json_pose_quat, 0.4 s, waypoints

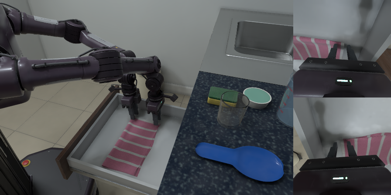R 600 -128 605, 1 -13 -99, -71 -70 8, 31. L 517 -47 605, 6 -18 -98, 71 70 -8, 31. Camera 250 -787 1348, 32 71 -63, 91 -42 -1
{"right": {"position": [0.600, -0.128, 0.605], "rotation": [0.056, 0.922, -0.383, 0.031], "gripper": 0.031}, "left": {"position": [0.517, -0.047, 0.605], "rotation": [0.062, 0.382, 0.919, -0.070], "gripper": 0.031}}

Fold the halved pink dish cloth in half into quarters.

{"right": {"position": [0.600, -0.129, 0.598], "rotation": [0.056, 0.922, -0.382, 0.031]}, "left": {"position": [0.517, -0.048, 0.598], "rotation": [0.062, 0.381, 0.920, -0.071]}}
